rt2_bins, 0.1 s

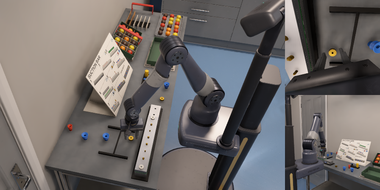R 406 192 26, 0 0 -100, 94 34 0, 45. Base. Camera 204 1053 1213, 13 -70 -71, -97 -22 5

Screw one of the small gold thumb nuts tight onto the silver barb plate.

0 127 128 126 128 128 128 151 128 128 128
